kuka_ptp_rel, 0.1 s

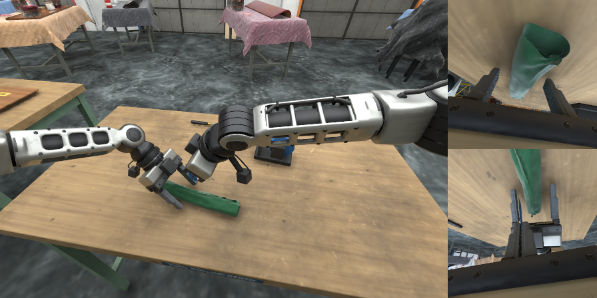R joints 89 16 -101 103 65 -49 23, 438 99 972, 30 51 -81, -94 32 -15, 2. L joints 77 45 -104 85 127 -56 -87, 430 127 870, -20 -61 -76, 95 -31 0, 76. Torso joints 449. Base. Camera 123 4 1327, 73 3 -68, 5 -100 0

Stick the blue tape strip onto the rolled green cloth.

R: PTP_REL {A1 -0.29, A2 -1.05, A3 -0.32, A4 -0.47, A5 -1.44, A6 -0.38, A7 0.95}
R: GRIP(0.0)
